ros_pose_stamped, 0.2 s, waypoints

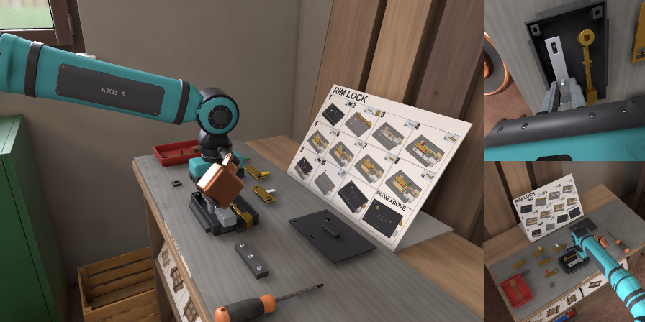R 688 -59 59, 0 0 -100, 100 4 0, 22. Camera 464 -708 478, 37 84 -41, 92 -40 0
pose: {position: {x: 0.6884, y: -0.0594, z: 0.0595}, orientation: {x: 0.694, y: 0.720, z: 0.000, w: 0.001}}
gripper: {position: 0.0216}

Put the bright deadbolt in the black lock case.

pose: {position: {x: 0.6891, y: -0.0595, z: 0.0569}, orientation: {x: 0.694, y: 0.720, z: 0.000, w: 0.002}}
gripper: {position: 0.0000}
